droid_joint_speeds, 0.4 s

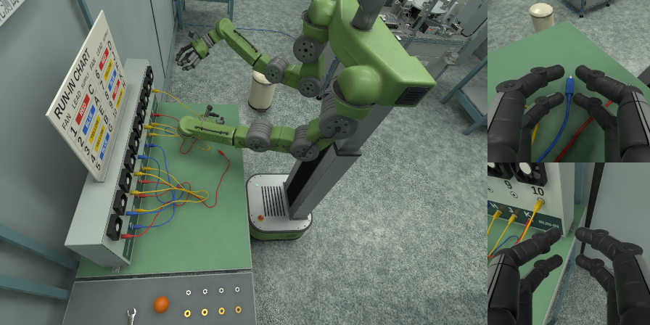R joints 33 -22 97 39 69 -90 68, 619 -346 217, 78 28 -56, 34 -94 -1, 15, tips 18 -16 147, 18 15 147, -18 16 146, -18 -16 147. L joints -20 18 48 16 100 -126 29, 442 -150 39, -52 -68 -52, -80 60 0, 11, tips 18 14 146, 18 -13 146, -18 -13 146, -18 13 146. Torso joints 702. Base. Camera 472 711 941, -13 -55 -82, -99 7 11

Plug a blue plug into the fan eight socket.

[0.00, 0.02, -0.01, 0.00, 0.00, -0.01, 0.02, 0.88, 0.000, 0.000, 0.000, 0.000, 0.000, 0.000, 0.000, 0.000, 0.000, 0.000, 0.000, 0.000, -0.03, 0.04, -0.11, 0.04, -0.04, 0.05, -0.06, 0.88, 0.000, 0.000, 0.000, 0.000, 0.000, 0.000, 0.000, 0.000, 0.000, 0.000, 0.000, 0.000, -0.006, 0.000, 0.000, 0.000]
